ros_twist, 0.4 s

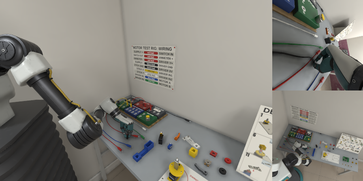R 159 -488 15, -43 6 -90, -15 -99 1, 0, tips 15 35 124, 16 56 126, 6 44 66, -10 41 59, -21 40 53. Base. Camera -459 -511 580, 91 -7 -41, -11 -99 -7

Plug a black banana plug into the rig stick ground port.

twist: {linear: {x: 0.002, y: 0.003, z: -0.003}, angular: {x: 0.00, y: 0.37, z: 0.49}}
gripper: {position: 0.000}
thumb: {thumb_x: 0.000, thumb_y: 0.000, thumb_z: 0.000}
index: {index_x: 0.000, index_y: 0.000, index_z: 0.000}
middle: {middle_x: 0.000, middle_y: 0.003, middle_z: -0.002}
ring: {ring_x: -0.002, ring_y: 0.002, ring_z: -0.002}
little: {little_x: 0.000, little_y: 0.000, little_z: 0.000}
cmd_vel: {linear: {x: 0.000, y: 0.000}, angular: {z: 0.000}}
